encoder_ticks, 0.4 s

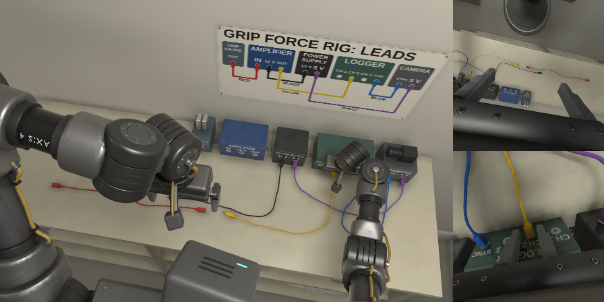R joints 40 11 -2 57 -53 -77 50, 673 -296 59, 26 0 -96, 0 100 0, 29. L joints 145 18 -89 126 -67 52 -150, 305 89 546, 0 0 -100, 0 100 0, 110. Torso joints 845. Base. Camera 57 -42 1235, 47 9 -88, 18 -98 -1
2503,2172,2027,2699,1440,1176,2614,29,3701,2258,1040,3486,1290,2642,345,110,845,0,0,2048

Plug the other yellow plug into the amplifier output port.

2504,2163,2060,2716,1407,1144,2625,29,3701,2258,1040,3486,1290,2642,345,110,845,0,0,2048
